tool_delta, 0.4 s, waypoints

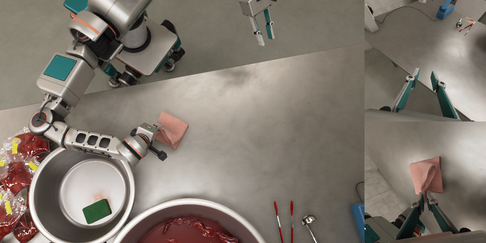R -99 1140 268, 22 85 47, -37 52 -77, 8. L 327 1028 603, 40 74 -54, -80 0 -60, 36. Camera 1219, 0 97 25, 100 0 0

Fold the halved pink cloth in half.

R496488511498500500501 L500500500
